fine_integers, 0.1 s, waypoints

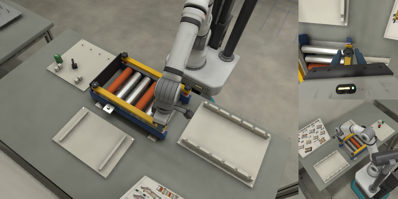R 547 106 952, 0 1 -100, 98 19 0, 43. Base. Camera 910 269 1722, -46 -29 -84, -56 83 2
54738,10648,95194,-19975,-24164,-47,4297,0,0,0

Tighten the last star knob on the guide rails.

54712,10613,95184,-13040,-28567,-27,4297,-12,11,10
